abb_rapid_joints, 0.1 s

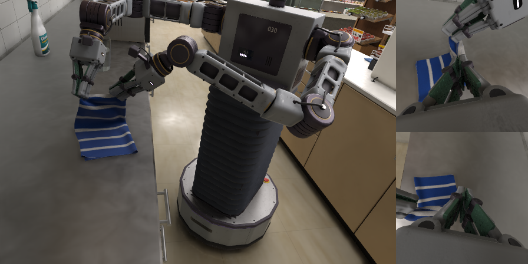R joints 93 61 -90 97 -92 53 7, 713 -269 989, 55 32 -77, 50 -86 0, 3. L joints 67 11 -62 88 -121 61 35, 635 -199 989, 37 -67 -65, -61 -70 37, 2. Torso joints 265. Camera 1114 354 1346, -73 -41 -55, -56 82 13
T_ROB_R: MoveAbsJ [93.2,61.0,-89.9,96.6,-92.4,53.2,6.7], vmax, fine, tool0;
T_ROB_R: g_MoveTo 2.7;
T_ROB_L: MoveAbsJ [66.5,10.5,-61.9,87.7,-120.7,60.9,35.1], vmax, fine, tool0;
T_ROB_L: g_MoveTo 1.9;
Set_torso [265.0];

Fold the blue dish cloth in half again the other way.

T_ROB_R: MoveAbsJ [91.7,55.9,-90.5,93.1,-94.7,51.3,9.0], vmax, fine, tool0;
T_ROB_R: g_MoveTo 4.5;
T_ROB_L: MoveAbsJ [62.1,14.2,-58.2,85.8,-113.6,56.2,28.6], vmax, fine, tool0;
T_ROB_L: g_MoveTo 0.0;
